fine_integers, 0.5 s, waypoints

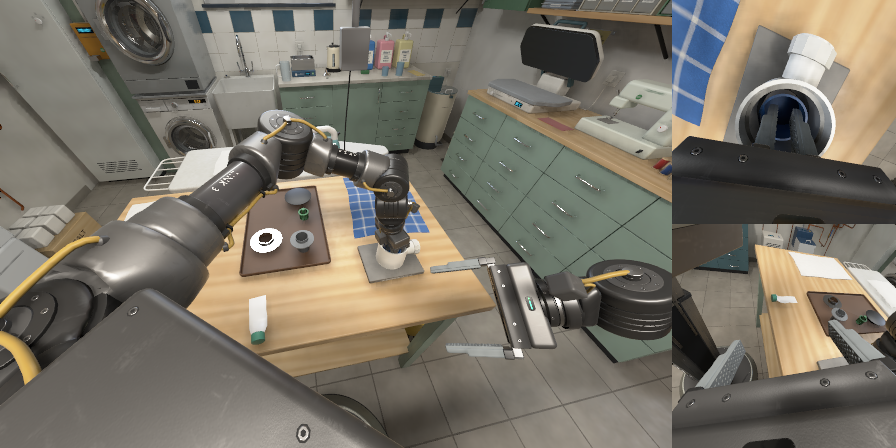R 345 -56 261, -26 85 -45, 78 46 42, 110. L 583 70 61, 15 -14 -98, -67 -74 0, 18. Base. Camera 122 36 622, 62 31 -72, 45 -90 0
34487,-5627,26112,-8545,-20583,-10532,11000,58334,7012,6056,28456,-10991,2951,1761,0,0,0

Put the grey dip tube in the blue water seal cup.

34499,-5628,26126,-8544,-20586,-10532,11000,58350,7026,9634,28467,-11002,2973,1761,1,0,-4
